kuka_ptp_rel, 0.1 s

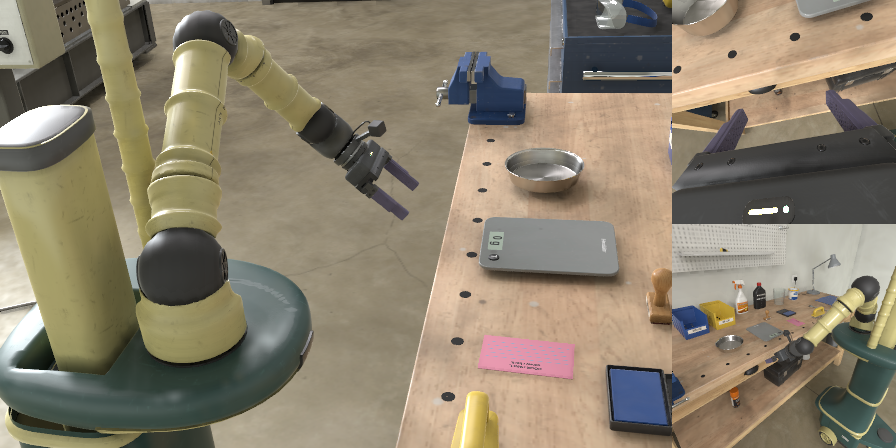R joints -104 54 -28 95 -42 41 121, 266 529 181, 74 -1 -67, -1 -100 1, 110. Torso joints 655. Camera 505 -807 894, -24 84 -49, 97 23 -8

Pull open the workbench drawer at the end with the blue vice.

PTP_REL {A1 0.68, A2 4.19, A3 1.60, A4 -3.45, A5 -4.44, A6 3.04, A7 5.38}
